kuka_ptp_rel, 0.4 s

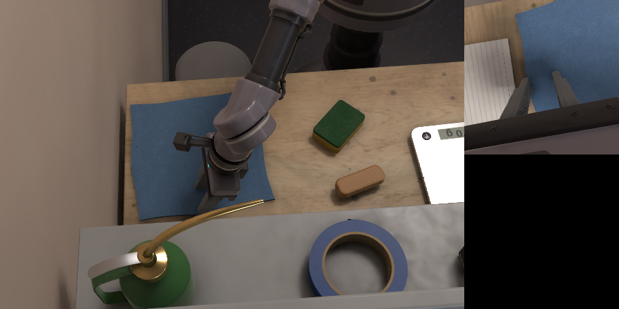R joints -15 82 34 -36 64 47, 714 116 928, 24 -20 -95, -65 -76 0, 38. Torso joints 268. Camera 1019 502 2010, -33 -33 -88, -66 75 -3

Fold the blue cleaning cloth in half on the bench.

PTP_REL {A1 -0.20, A2 2.71, A3 -3.19, A4 -0.64, A5 0.48, A6 0.21}
